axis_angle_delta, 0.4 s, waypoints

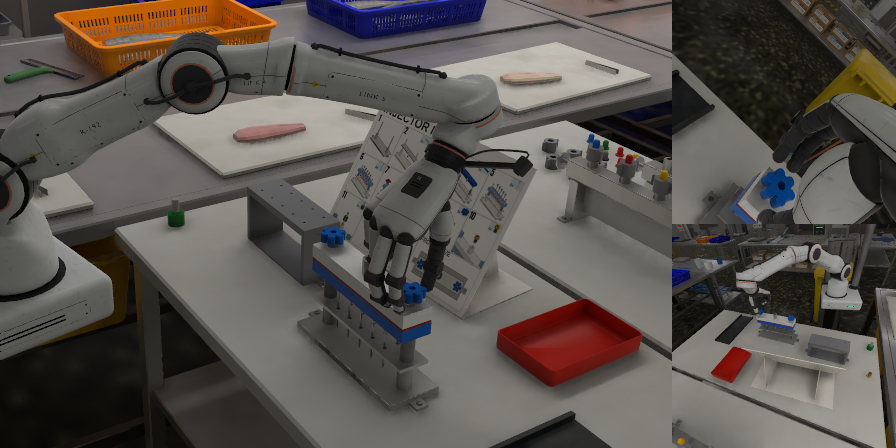R 456 -515 1045, 0 0 -100, -100 -3 0, 58, tips 21 27 177, 34 106 178, 9 106 178, -14 57 94, -30 55 85. Base. Camera -518 -1332 1811, 62 63 -46, 72 -69 4

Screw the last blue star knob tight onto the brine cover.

position: 0.1 -0.1 0.2; rotation: -0.01 -0.01 1.00 25.8; gripper: 5.8; thumb: 0.0 -0.1 0.0; index: 0.0 -0.1 0.0; middle: 0.0 0.0 0.0; ring: 0.0 0.0 0.0; little: 0.0 0.0 0.0
base: 0.0 0.0 0.0
